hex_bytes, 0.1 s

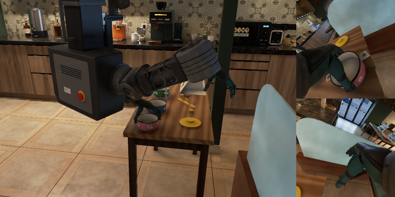R 315 385 1033, 5 99 14, 90 1 -43, 96, tips 15 -12 123, 21 106 124, 4 106 125, -13 107 122. L -2 619 1204, 8 100 1, -98 9 -18, 96, tips 16 17 119, 21 -113 120, 4 -112 122, -13 -111 118. Base. Camera 1438, 0 38 93, 100 0 0

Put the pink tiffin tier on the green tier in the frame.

8008008008008008000008008008008008008008008008008008008008017F27A9800800800000800800800800800800800800800800800800800800800
